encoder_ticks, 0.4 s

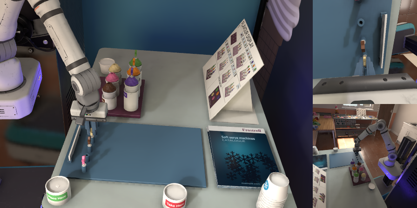R joints 45 30 111 12 45 -135, 416 -308 60, 2 18 -98, -99 14 0, 7. Torso joints 501. Camera 496 -1275 853, 11 81 -57, 99 -10 6
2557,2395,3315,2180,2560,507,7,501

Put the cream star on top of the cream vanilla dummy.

2555,2364,3307,2173,2598,519,0,501
